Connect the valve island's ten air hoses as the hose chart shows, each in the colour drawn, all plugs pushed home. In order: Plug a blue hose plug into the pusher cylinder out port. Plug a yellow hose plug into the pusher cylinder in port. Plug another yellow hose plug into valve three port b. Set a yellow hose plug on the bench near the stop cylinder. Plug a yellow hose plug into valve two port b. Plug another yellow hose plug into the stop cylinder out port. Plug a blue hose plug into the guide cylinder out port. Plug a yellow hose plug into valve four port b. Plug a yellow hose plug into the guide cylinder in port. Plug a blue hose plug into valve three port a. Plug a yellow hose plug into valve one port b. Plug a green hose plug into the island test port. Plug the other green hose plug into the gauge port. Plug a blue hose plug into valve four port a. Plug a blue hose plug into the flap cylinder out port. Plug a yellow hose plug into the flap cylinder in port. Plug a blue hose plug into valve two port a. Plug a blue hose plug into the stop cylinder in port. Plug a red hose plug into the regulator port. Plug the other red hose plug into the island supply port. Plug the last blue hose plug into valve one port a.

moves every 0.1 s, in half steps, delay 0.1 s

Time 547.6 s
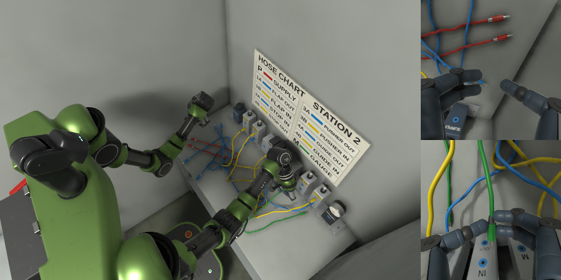C558 R549799361500600500448500585006t500488627i512511630m488512630e483751310 L453788455500600500426500567024t500521630i512480631m488480631e410764384

R501518552502490500500
R504524546502492498500
R507526537 L500498498
R506524530504498498500
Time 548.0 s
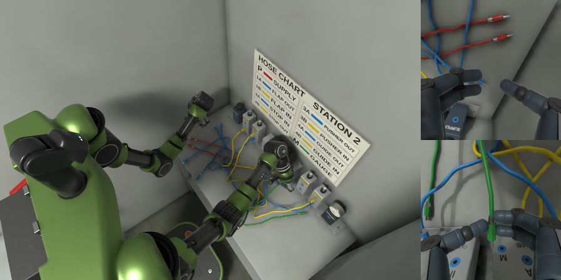C558 R549802371500600500442500581006t500488627i512511630m488512630e485745317 L453788455500600500426500567024t500521630i512480631m488480631e410764384

R506518519
R503514512
R503508506
hold
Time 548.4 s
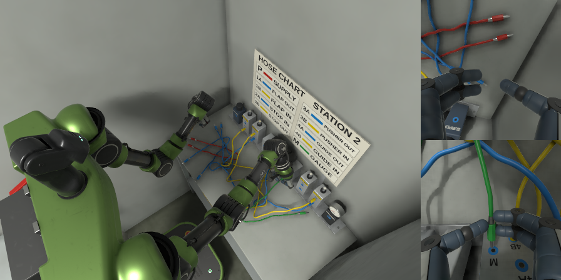C558 R550806375501600501441500581006t500488627i512511630m488512630e487742320 L453788455500600500426500567024t500521630i512480631m488480631e410764384

R500498498
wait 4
R500498496
hold
hold
R502496498497498504500
